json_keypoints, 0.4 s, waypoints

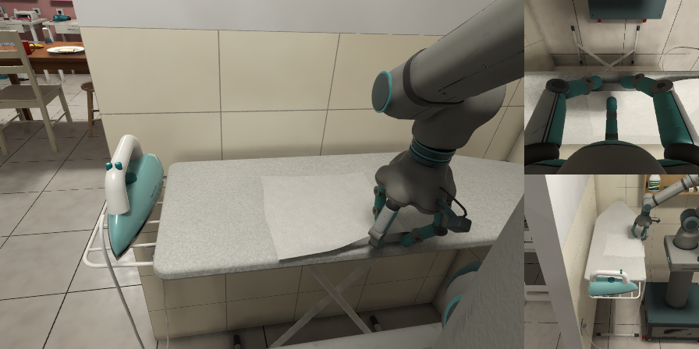R 326 -92 900, 13 0 -99, 50 87 6, 40, tips 0 -30 178, 25 15 177, -26 15 177. Camera -62 239 1294, 83 -17 -52, -17 -98 4
{"arm": {"points": [310.9, -92.5, 1019.4, 311.3, -118.3, 898.5, 341.0, -66.5, 902.3], "thumb": [0.0, -30.5, 177.8], "index": [25.1, 14.6, 177.4], "middle": [-25.6, 14.9, 177.3]}}

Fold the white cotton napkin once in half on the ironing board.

{"arm": {"points": [317.2, -96.8, 1018.0, 317.7, -112.9, 897.6, 336.4, -80.5, 899.2], "thumb": [0.0, -20.5, 175.1], "index": [14.4, 8.6, 173.5], "middle": [-15.3, 9.0, 173.5]}}
